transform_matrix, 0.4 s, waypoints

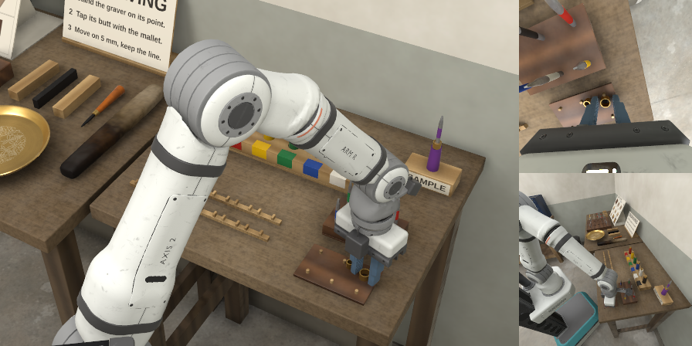R 269 -407 20, 0 0 -100, -78 -63 0, 26. Base. Camera -566 -135 1039, 73 -8 -68, -12 -99 -1
matrix: 0.626 -0.780 0.003 0.269 -0.780 -0.626 -0.001 -0.407 0.003 -0.002 -1.000 0.020; gripper: 0.026
base: 0.000 0.000 0.000

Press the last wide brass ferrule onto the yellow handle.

matrix: 0.626 -0.780 0.003 0.269 -0.780 -0.626 -0.001 -0.407 0.002 -0.002 -1.000 0.024; gripper: 0.008
base: -0.001 0.000 0.000
